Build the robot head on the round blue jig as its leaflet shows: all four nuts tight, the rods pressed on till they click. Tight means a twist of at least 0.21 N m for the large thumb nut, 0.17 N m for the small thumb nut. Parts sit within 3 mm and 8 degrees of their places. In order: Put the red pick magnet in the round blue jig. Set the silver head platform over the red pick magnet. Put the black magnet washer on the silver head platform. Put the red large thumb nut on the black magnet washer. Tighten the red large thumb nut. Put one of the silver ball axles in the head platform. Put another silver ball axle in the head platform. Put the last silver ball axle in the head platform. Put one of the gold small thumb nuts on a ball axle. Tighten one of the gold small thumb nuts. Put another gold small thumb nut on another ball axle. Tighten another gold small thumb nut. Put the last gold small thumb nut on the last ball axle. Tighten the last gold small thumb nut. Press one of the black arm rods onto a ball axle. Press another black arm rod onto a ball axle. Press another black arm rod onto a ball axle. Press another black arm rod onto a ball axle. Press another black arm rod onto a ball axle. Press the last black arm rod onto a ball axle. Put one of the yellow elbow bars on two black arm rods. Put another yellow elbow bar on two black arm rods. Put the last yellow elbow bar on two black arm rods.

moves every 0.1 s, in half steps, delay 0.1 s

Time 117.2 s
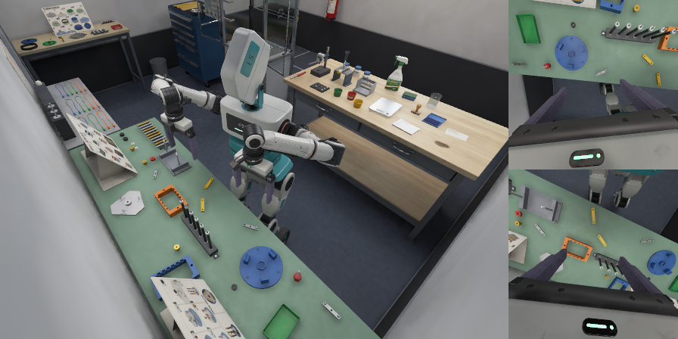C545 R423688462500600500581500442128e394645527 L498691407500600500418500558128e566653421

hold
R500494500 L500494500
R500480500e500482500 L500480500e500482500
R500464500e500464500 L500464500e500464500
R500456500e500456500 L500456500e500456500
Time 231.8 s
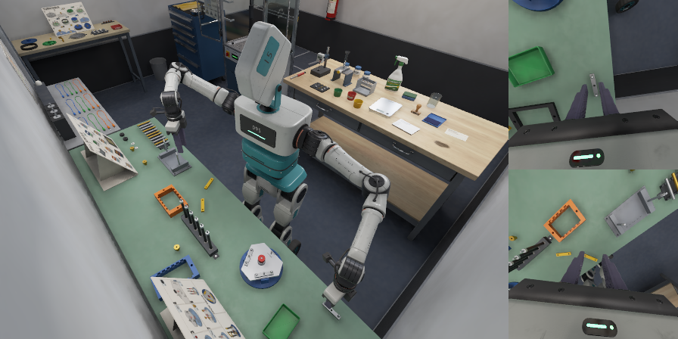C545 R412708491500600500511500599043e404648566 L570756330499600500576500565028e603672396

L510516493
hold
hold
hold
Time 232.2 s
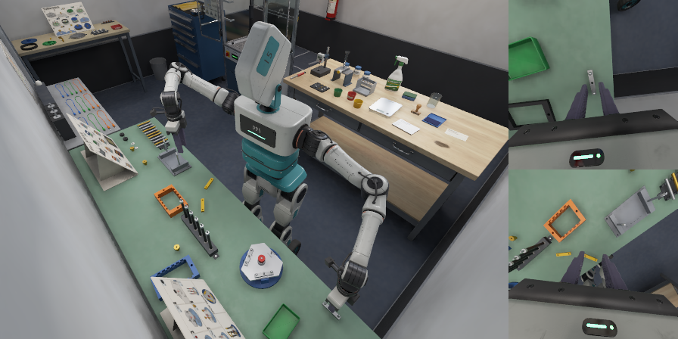C545 R412708491500600500511500599043e404648566 L572758329500600500575501566028e602673395

hold
L498514499
L497530498501498498500
L498542496501496498500
L498544499500496500500
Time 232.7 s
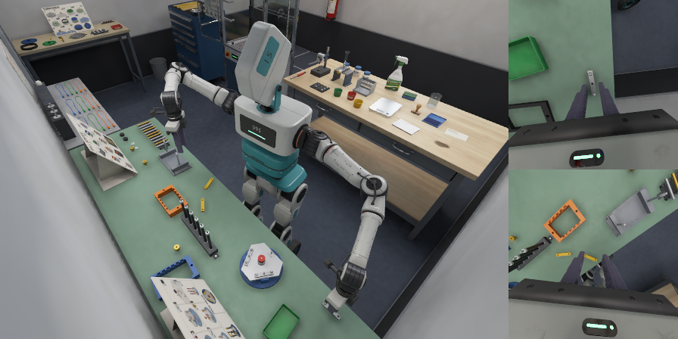C545 R412708491500600500511500599043e404648566 L571762329500600500574500567028e600674394

L500534500
L500522500
L498512499
hold
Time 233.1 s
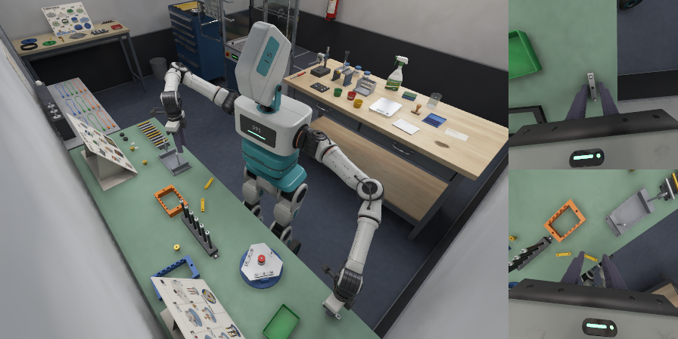C545 R412708491500600500511500599043e404648566 L571769329500600500573500568028e599676393

hold
L500498500500498500473
hold
L500500500500500500500
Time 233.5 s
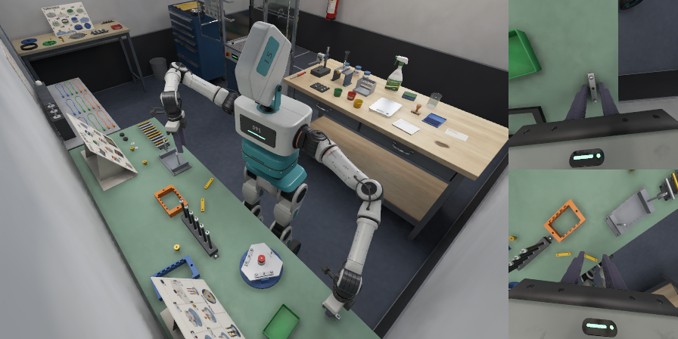C545 R412708491500600500511500599043e404648566 L571769328500600500573500569028e599676393

hold
hold
hold
L502496501
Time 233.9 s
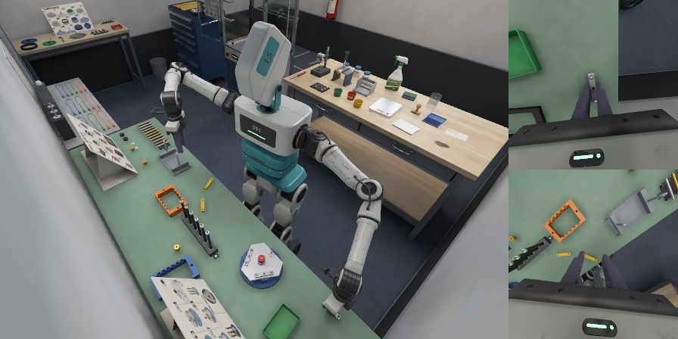C545 R412708491500600500511500599043e404648566 L571769328500600500573500569014e599676393

L502480501
L500460500
L498444499
L500434500
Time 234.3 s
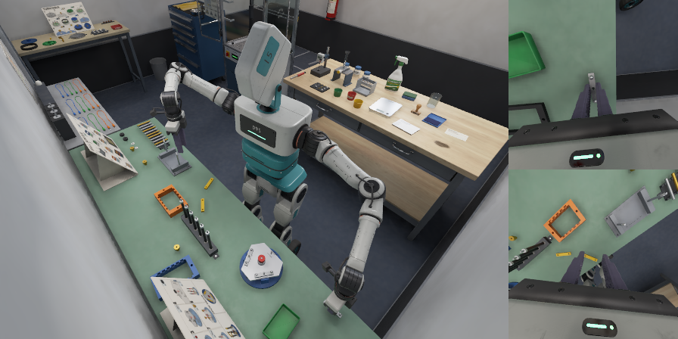C545 R412708491500600500511500599043e404648566 L571760328500600500573500568014e601674395

L500440500
L500456500
L500476500
hold
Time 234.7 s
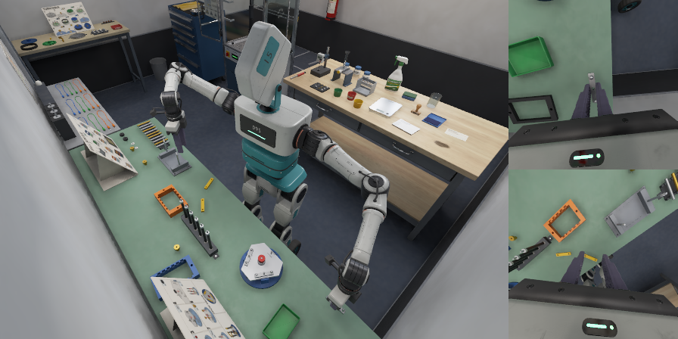C545 R412708491500600500511500599043e404648566 L571752329500600500573500568014e603672396

hold
hold
L483498517
L463494535
L444488553500502500500e516492512
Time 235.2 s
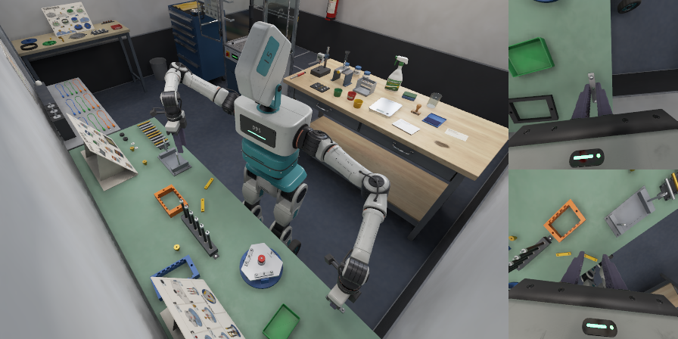C545 R412708491500600500511500599043e404648566 L568751332500600500573500569014e604672397

L433486565e515490511
L424486574502502501500e508494506
L421486578502502501500e500496500
L418486579502504501500e492490497
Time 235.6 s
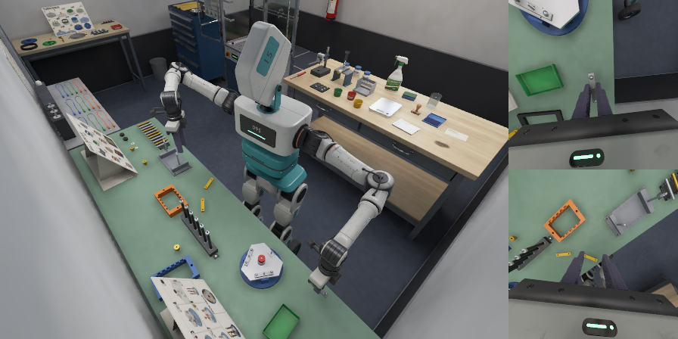C545 R412708491500600500511500599043e404648566 L554749345500600499574500567014e606670398

L418484579
L418484579502502501500
L418486579502504501500
L422490577
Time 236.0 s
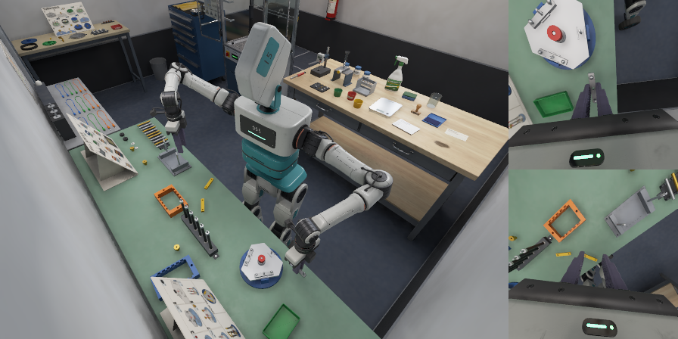C545 R412708491500600500511500599043e404648565 L536745362500600499575501566014e601667395

L426494572
L438500561502502501500
L449504550
L464510533
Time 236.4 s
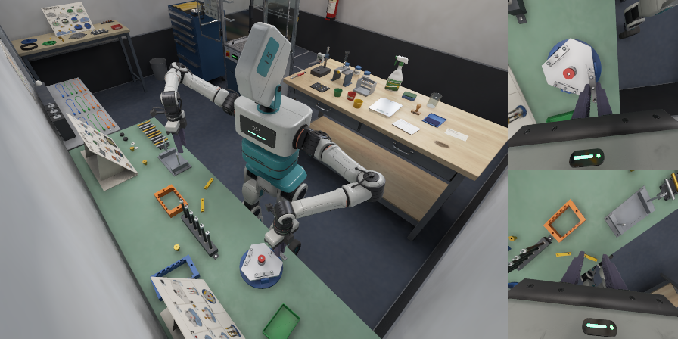C545 R412708491500600500511500599043e404648565 L521745377500600499576500565014e592664392

L479516519e480492493
L491512509
hold
hold
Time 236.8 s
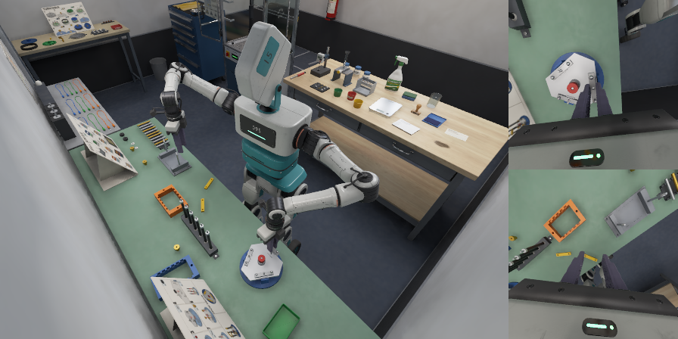C545 R412708491500600500511500599043e404648566 L517747381500600500576500564014e590663391

hold
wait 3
L500514500
L498528499
L498526499
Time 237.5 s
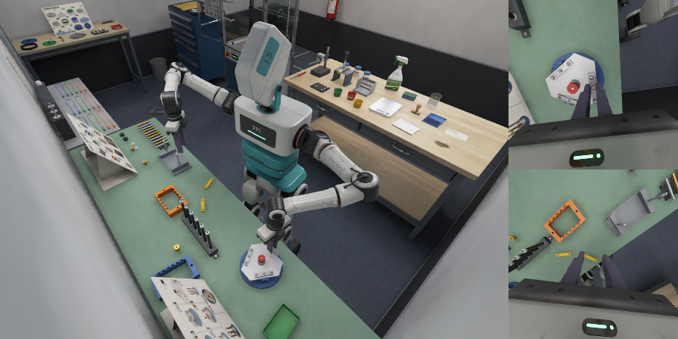C545 R412708491500600500511500599043e404648566 L517750381500600500576500564014e589664390

L500514500
L500510500
L500510500
L500506500
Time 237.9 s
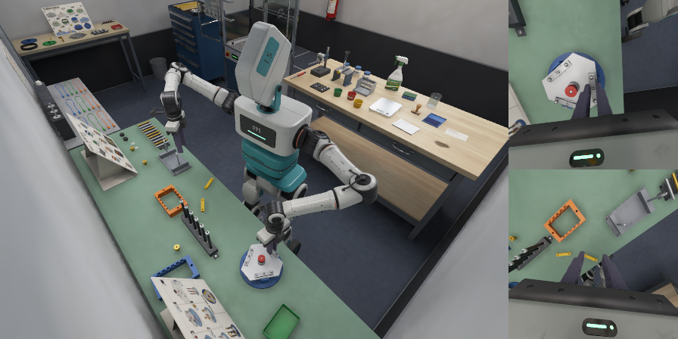C545 R412708491500600500511500599043e404648566 L517753381500600500576500564014e589665390

hold
hold
L500510500
L500522500
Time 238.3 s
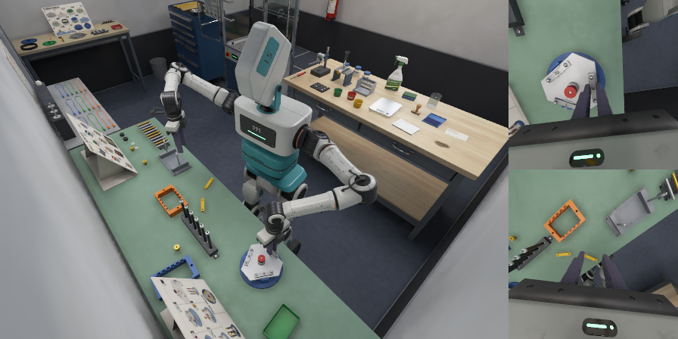C545 R412708491500600500511500599043e404648566 L517753380500600500576500564014e588666390

L500522500
L500512500
L500508500
L500508500
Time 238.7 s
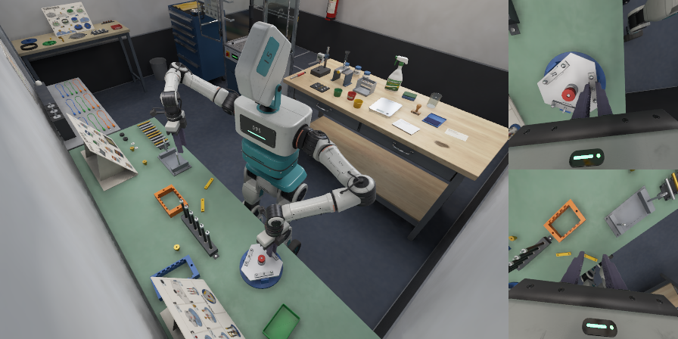C545 R412708491500600500511500599043e404648566 L517757380500600500576500564014e588667389

L500506500
hold
hold
L500502500500500500514
L500500500
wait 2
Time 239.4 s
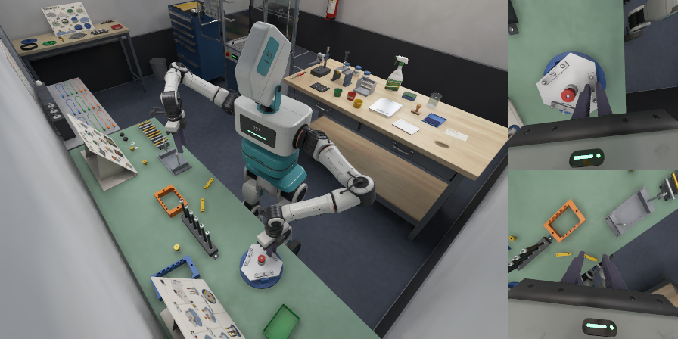C545 R412708491500600500511500599043e404648566 L517758380500600500576500564014e588667389

hold
hold
hold
R480512510500500500494 L500476500
R455528522500502500500 L500450503
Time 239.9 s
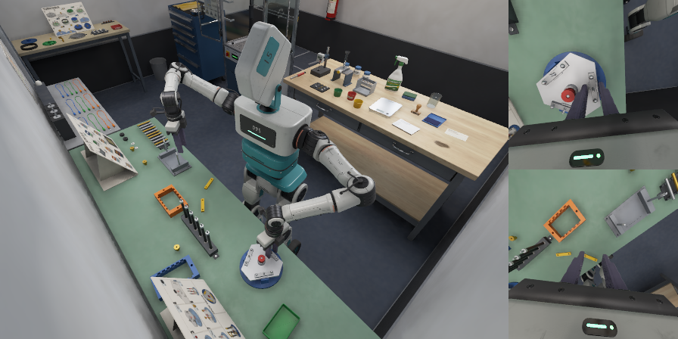C545 R412708491500600500511500599043e404649566 L517758381500600500576500564028e588666390

R434542533500504500500 L503426507500502500500
R419550540500504500504 L508412513e516472512
R410554546499504502500 L512404524501504498500e519468514
R406556548500506503500 L515400533501506498500
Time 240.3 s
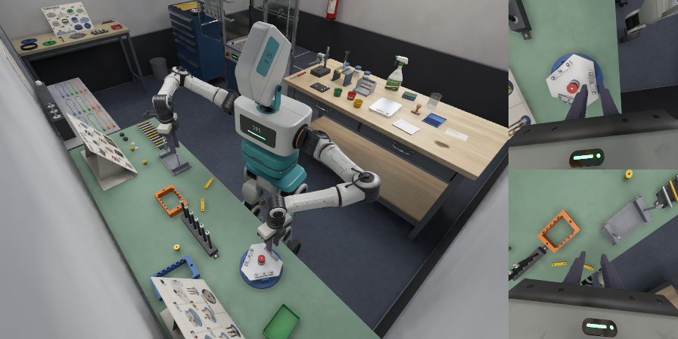C545 R396718499501600500514500599037e404660574 L518740383499600500577501564028e593661392

R403558548500508503500e502552524 L519400539501508498500
R403558548502506501500 L521404540501508498500
R403558548502506501500 L519416536501506498500
R403558546500508503500 L516428532501504498500
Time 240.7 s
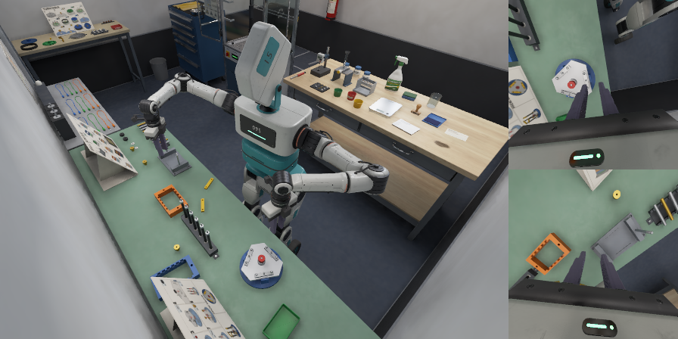C545 R376730510502600500518499598037e404668578 L522719391499600500581501559028e597657396

R403558546500508503500 L514442525501504498500
R403558546500506503500 L509458519
R405558545499506504500 L505478511
R412558543e486512478
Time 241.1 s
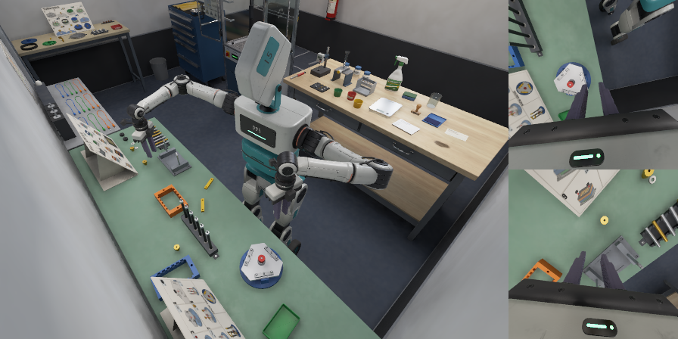C545 R355743520501600500524499597037e403670576 L524708396500600500582501557028e598654397

R427554533500504503500e484512468 L500500500
R444550523
R462540512
R478530506498502503500
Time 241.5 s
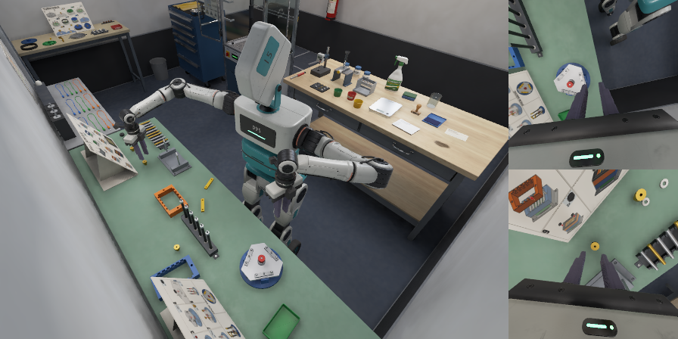C545 R340756527501600501526499597037e399672569 L524707396500600500582500557028e598654397

R490516503
hold
R500500497502500501500
hold
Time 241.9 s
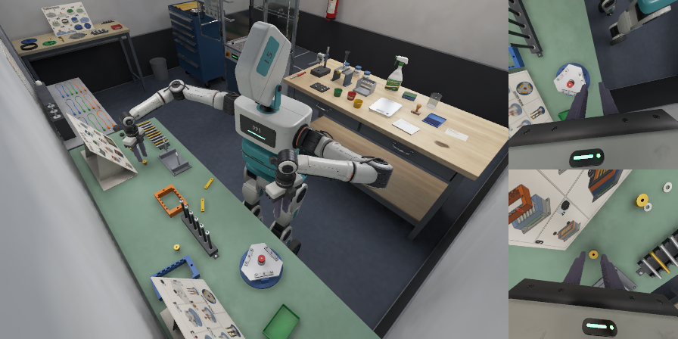C545 R339758528500600500527500596037e399673568 L524707396500600500582500557028e598654397

hold
hold
R502520501
R503538502
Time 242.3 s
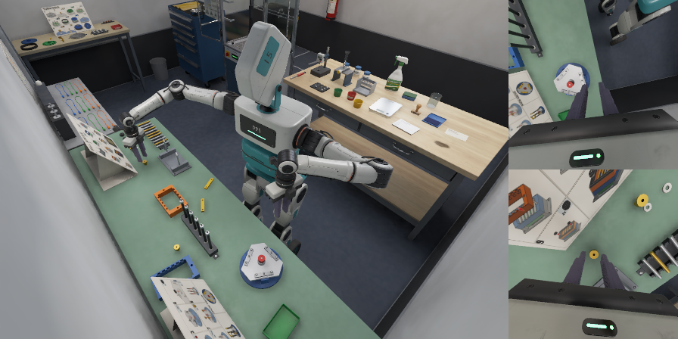C545 R339758528500600500527500596037e399673568 L524707396500600500582500557028e598654397

R502538501
R500530500
R500516500
hold
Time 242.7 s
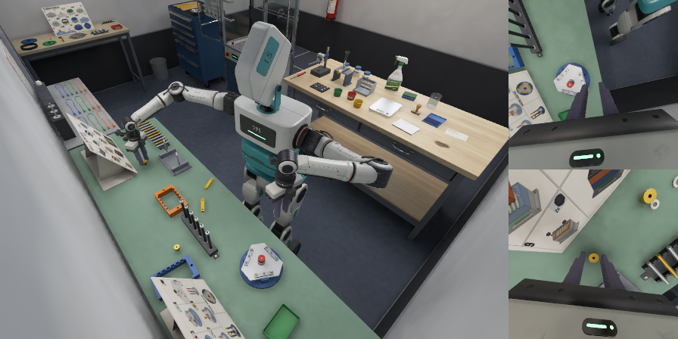C545 R339766528500600501527499596037e399675567 L524707396500600500582500557028e598654397

hold
R500500500500500500463
hold
hold
hold
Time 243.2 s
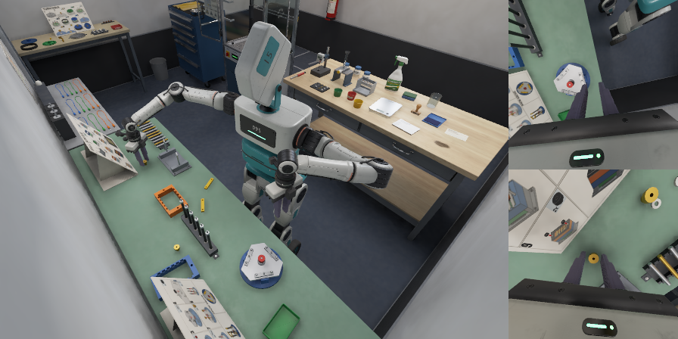C545 R339766528500600500527500596024e399675567 L524707396500600500582500557028e598654397

hold
hold
R500490500
R500472500
R501450498
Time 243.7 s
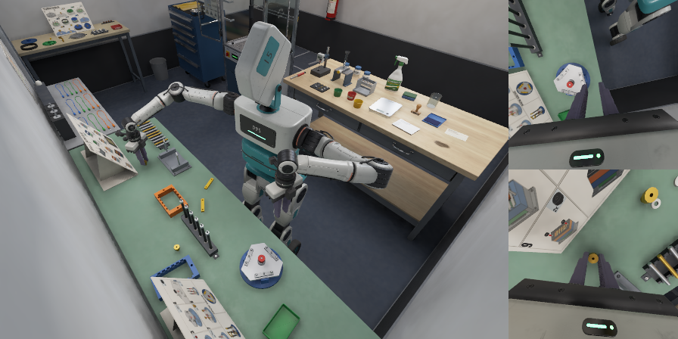C545 R339765528500600501527500596024e399674568 L524707396500600500582500557028e598654397

R501434498
R500436500
R500448500
R500466500
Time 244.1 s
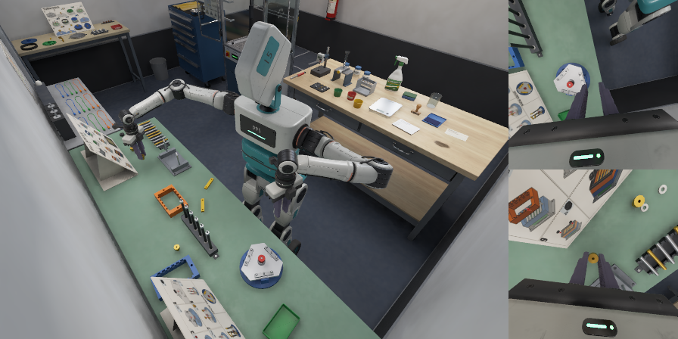C545 R339751528500600500527500596024e400672570 L524707396500600500582500557028e598654397

hold
hold
hold
R500500500
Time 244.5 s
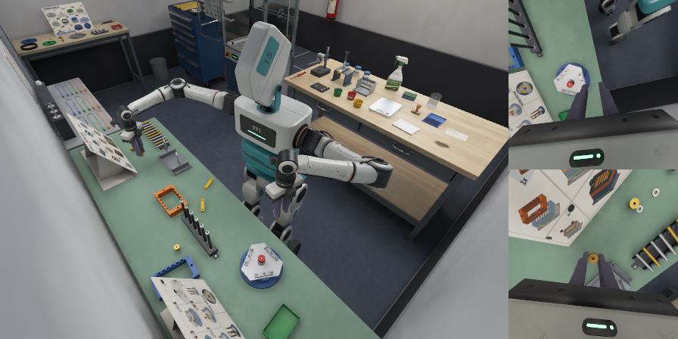C545 R339749528500600500527500596024e400671570 L524707396500600500582500557028e598654397

R503498500500496500500
R514496488500480500500
R526492474500462500500
R534488463500444500500
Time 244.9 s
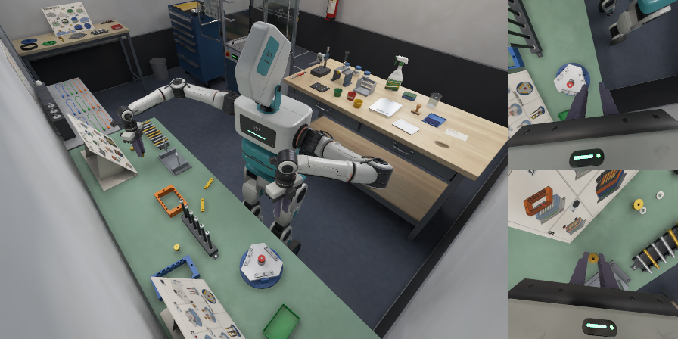C545 R342748525500600501512499599024e400671571 L524707396500600500582500557028e598654397

R541488458498428499500e500492500
R543488457498418499500e500490500
R543488457498414499500
R541490461501414498500
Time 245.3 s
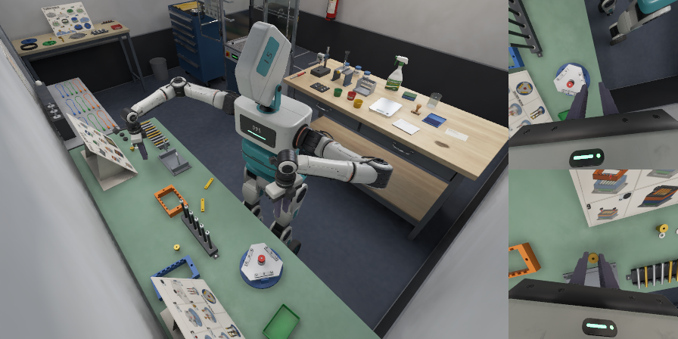C545 R351745516500600500454500589024e401670572 L524707396500600500582500557028e598654397

R538492461501414498500
R537490463498412499500
R536490464498412499500
R537492465500414500500
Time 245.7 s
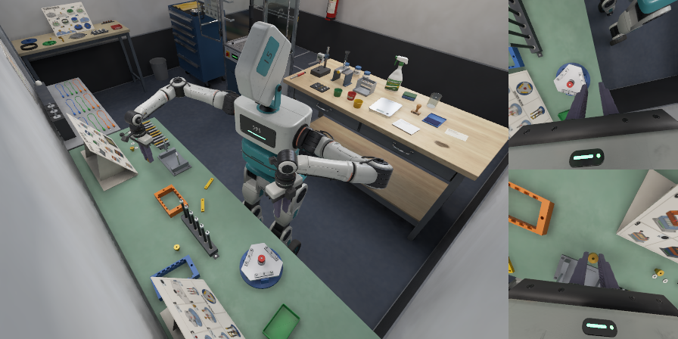C545 R359743508500600500409500542024e400670570 L524707396500600500582500557028e598654397

R537490463501414498500e497490488
R536490464500412497500e496484485
R537490463498412499500
R537490463500412500500
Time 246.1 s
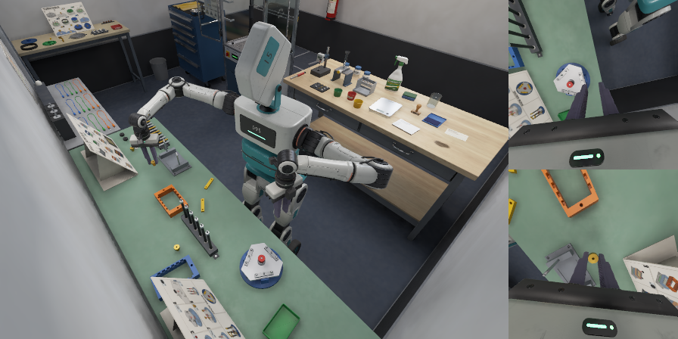C545 R368741499500600500405500469024e399667567 L524707396500600500582500557028e598654397

R538490461500412500500
R539490459500414497500
R542490459500416497500
R541490461500424500500
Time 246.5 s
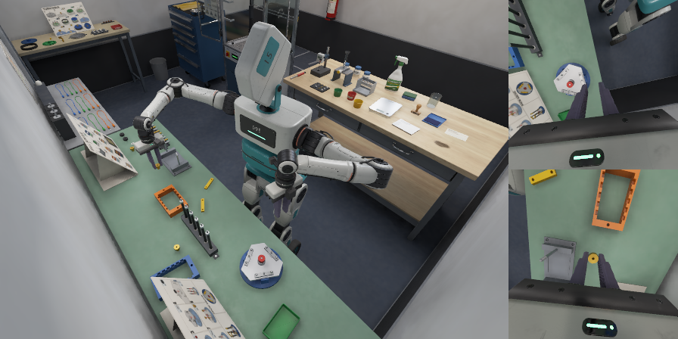C545 R376739491501600500437500422024e398666562 L524707396500600500582500557028e598654397

R537490463500434500500e494486474
R531492468500448500500e496484475
R526494474498462499500
R516496485498478499500
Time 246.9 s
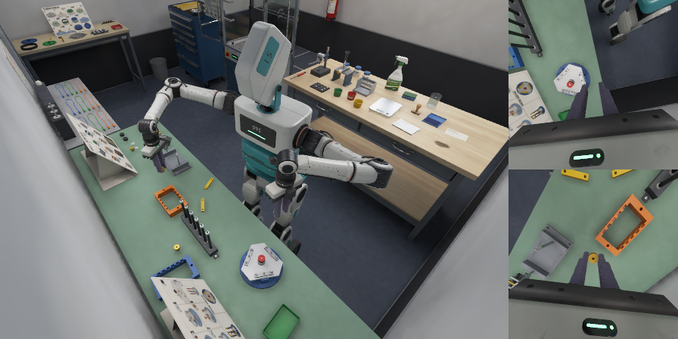C545 R383737484500600500474500403024e397664557 L524708396500600500582500557028e598654397

hold
hold
hold
B500500503
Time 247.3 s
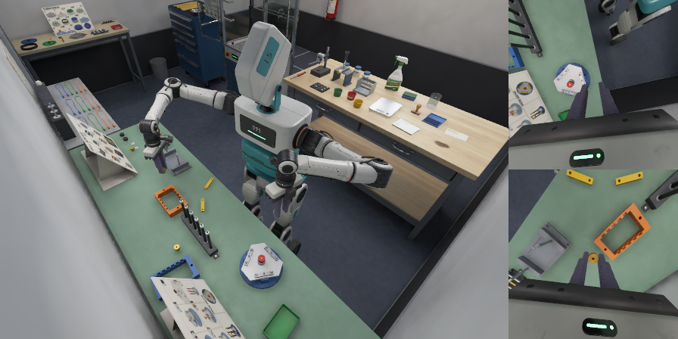C545 R384737483500600500477500403024e397664557 L524707396500600500582500557028e598654397

B501500510
B502500521
R500500497502500501500 B504500533
B505500544
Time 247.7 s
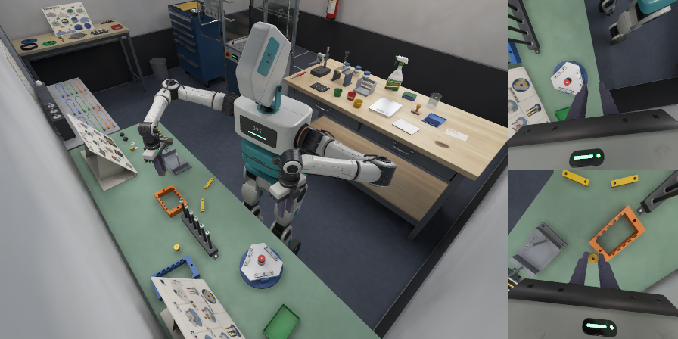C545 R385737474500600500483500401024e394664548 L531707396500600500578500562028e604654400

L503500500 B506500553
L503500500 B507501561
R501498498 B507501567
B508501572
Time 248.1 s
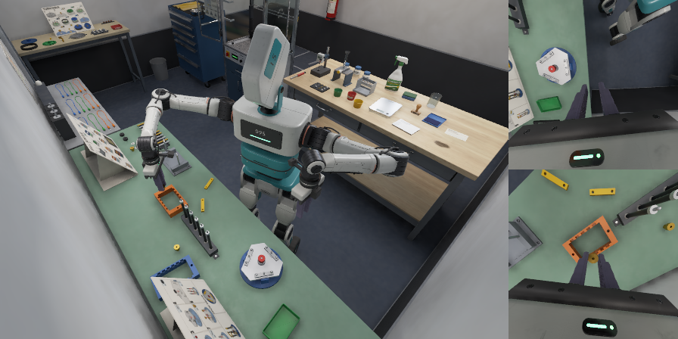C545 R393737446500600501501501400024e388663521 L550707396500600500566500575028e622654414

L502500501 B508500576
B509500578
B509500577
B508501575
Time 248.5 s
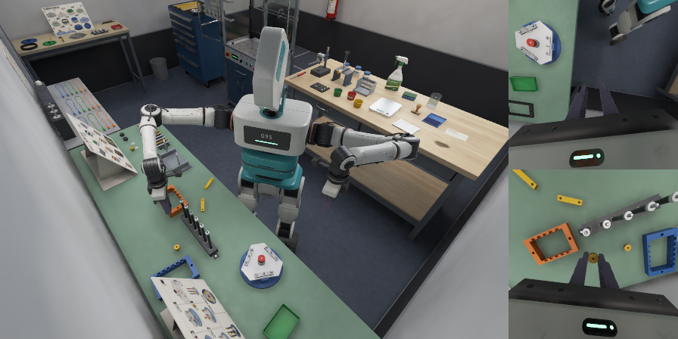C545 R409737414500600501524501403024e387663485 L574707402500600500546500589028e639655436

B507501571
B507501566
B507500559
L498500499 B506500551
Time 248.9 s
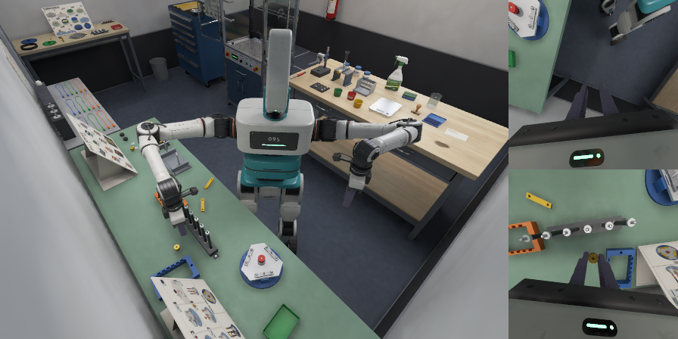C545 R430737390500600501544501410024e394663455 L594707411500600500528500596028e651655458

R499500502498500499500 B505500541
B503500531
B502500520
L498500499
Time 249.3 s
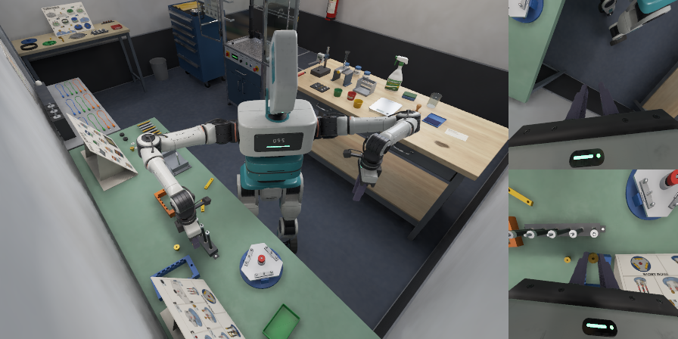C545 R441737380500600500552500415024e398664441 L602707417500600500518500598028e654655470

R497500500
L498500499
hold
hold
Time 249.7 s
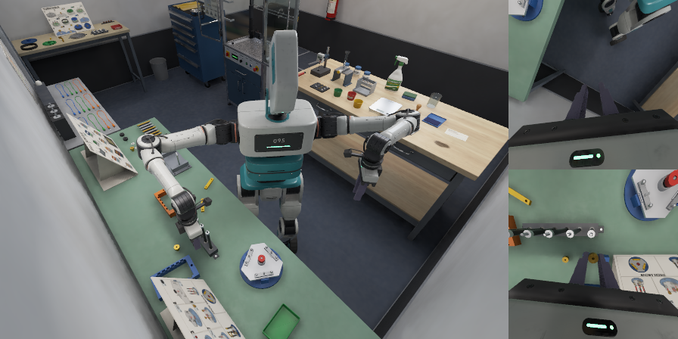C545 R441737380500600500552500415024e398664441 L602707417500600500518500598028e654654469

R521500498500486500500
R544502497500468500500
R562502496500450500500
R571502494500436500500
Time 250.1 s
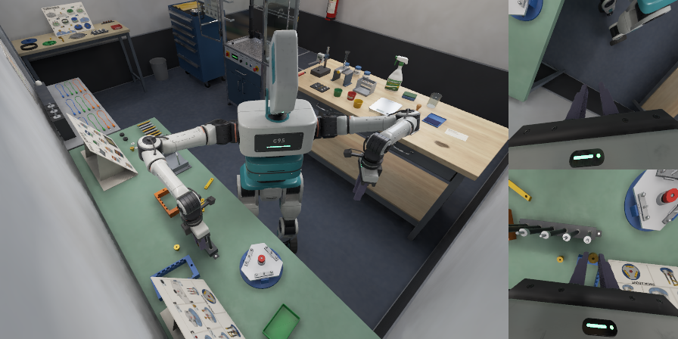C545 R449737379500600500570500428024e402663437 L602707417500600500518500598028e654654469

R572502496500426500500
R572502496500422500500e539488459
R572502496500420500500
R571502494500418500500
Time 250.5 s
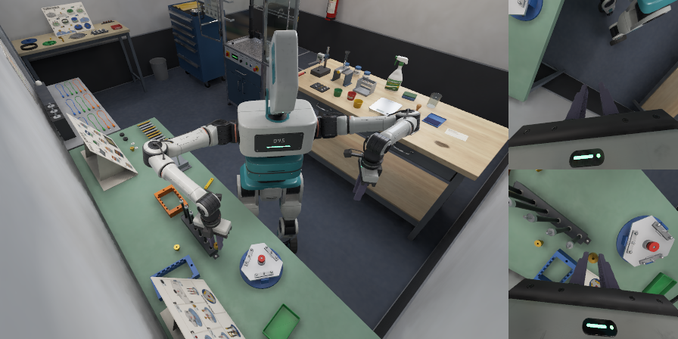C545 R465738378499600500598501479024e410661428 L602707417500600500518500598028e654654469

R570504496501418498500
R568504495500420497500
R569506493498424499500
R568510495500428500500e549500466
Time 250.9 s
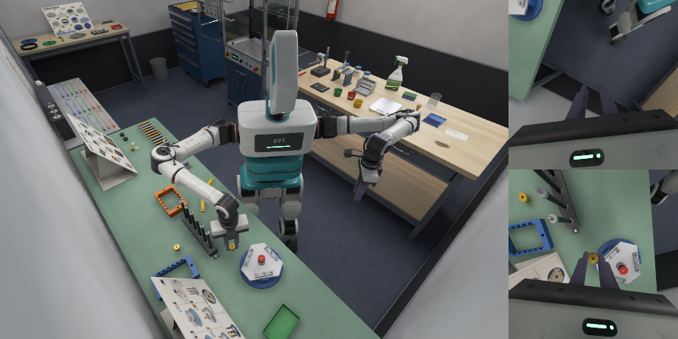C545 R481739377500600500592500539024e420662420 L602707417500600500518500598028e654654469

R562512496500440500500e546500471
R554516497498452499500e539504477
R537518497498466499500
R521518498500478500500
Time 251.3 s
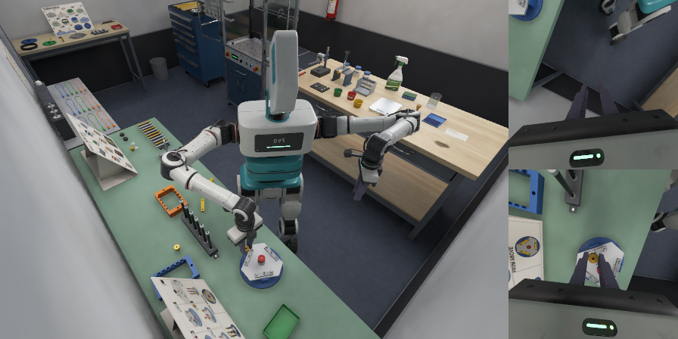C545 R492742376500600500571500570024e428663414 L602707417500600500518500598028e654654469

R510510500500488500500
R503504500
hold
hold
hold
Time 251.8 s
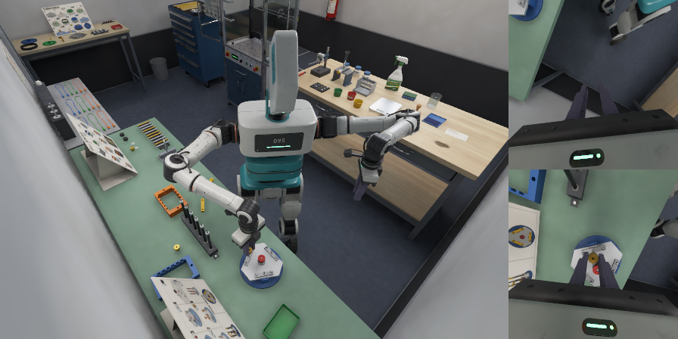C545 R493744376500600500567500574024e430664413 L602707417500600500518500598028e654654469

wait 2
R499512502
R496524502
R496524502
R499514502
